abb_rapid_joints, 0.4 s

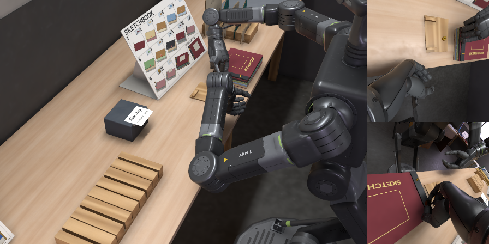R joints 80 44 -88 58 119 -97 -117, 480 -319 39, 0 0 -100, -63 77 0, 7, tips 17 31 106, 18 63 107, 6 44 73, -10 40 65, -21 39 59. L joints 53 15 -63 106 71 -78 112, 321 -135 89, -57 -73 -38, -57 1 82, 18, tips 15 -30 125, 21 -64 126, 4 -63 126, -12 -64 122, -27 -66 109. Torso joints 314. Base. Camera 5 1027 1016, 33 -68 -66, -90 -43 0
T_ROB_R: MoveAbsJ [80.4,44.3,-88.4,57.6,119.4,-97.3,-116.5], vmax, fine, tool0;
T_ROB_R: g_MoveTo 7.3;
T_ROB_R: Set_thumb [17.2,30.8,105.6];
T_ROB_R: Set_index [17.9,62.6,106.6];
T_ROB_R: Set_middle [6.5,43.6,73.3];
T_ROB_R: Set_ring [-9.7,40.1,65.2];
T_ROB_R: Set_little [-21.3,38.7,58.7];
T_ROB_L: MoveAbsJ [53.3,15.3,-63.3,106.4,71.4,-77.7,111.7], vmax, fine, tool0;
T_ROB_L: g_MoveTo 18.5;
T_ROB_L: Set_thumb [15.0,-29.9,124.7];
T_ROB_L: Set_index [20.7,-63.5,125.6];
T_ROB_L: Set_middle [4.0,-63.2,125.6];
T_ROB_L: Set_ring [-12.2,-63.7,121.9];
T_ROB_L: Set_little [-27.2,-65.8,109.5];
Set_torso [314.4];
Set_base [0.0,0.0,0.0];

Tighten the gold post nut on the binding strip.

T_ROB_R: MoveAbsJ [80.3,44.4,-88.4,57.7,119.4,-97.4,-116.8], vmax, fine, tool0;
T_ROB_R: g_MoveTo 0.0;
T_ROB_R: Set_thumb [18.5,41.5,102.5];
T_ROB_R: Set_index [19.4,53.4,104.0];
T_ROB_R: Set_middle [6.5,43.7,67.8];
T_ROB_R: Set_ring [-9.7,40.6,59.8];
T_ROB_R: Set_little [-20.4,40.4,54.7];
T_ROB_L: g_MoveTo 18.3;
T_ROB_L: Set_thumb [14.9,-30.0,124.7];
T_ROB_L: Set_middle [4.0,-63.9,125.6];
T_ROB_L: Set_ring [-12.2,-64.4,121.9];
T_ROB_L: Set_little [-27.2,-65.9,109.4];
